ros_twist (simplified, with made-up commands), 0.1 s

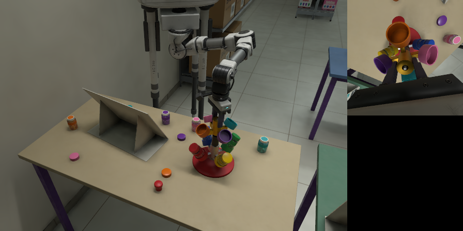R 749 103 246, 1 0 -100, -97 -26 -1, 38. Base. Camera 1608 -149 926, -80 6 -59, 9 100 -2

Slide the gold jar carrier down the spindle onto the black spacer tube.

twist: {linear: {x: -0.001, y: -0.002, z: -0.027}, angular: {x: 0.00, y: 0.00, z: 0.00}}
gripper: {position: 0.000}
cmd_vel: {linear: {x: 0.000, y: 0.000}, angular: {z: 0.00}}
